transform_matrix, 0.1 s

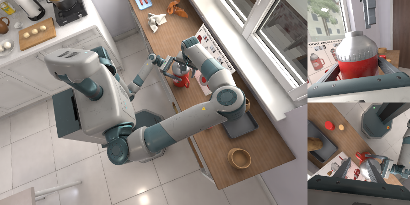R 514 83 298, 1 1 -100, -63 77 0, 62. L 532 164 166, 63 -78 0, -78 -63 0, 118. Base. Camera 268 -337 1174, -2 35 -94, 92 -35 -15
right matrix: -0.773 -0.635 0.008 0.514 -0.635 0.773 0.007 0.083 -0.011 0.000 -1.000 0.298; gripper: 0.062
left matrix: 0.000 -0.779 0.627 0.532 -0.003 -0.627 -0.779 0.164 1.000 -0.002 -0.002 0.166; gripper: 0.118
base: 0.000 0.000 0.000

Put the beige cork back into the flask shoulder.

right matrix: -0.631 -0.776 0.006 0.510 -0.776 0.631 0.003 0.040 -0.006 -0.003 -1.000 0.287
left matrix: 0.001 -0.778 0.628 0.532 -0.002 -0.628 -0.778 0.164 1.000 -0.001 -0.002 0.166; gripper: 0.108
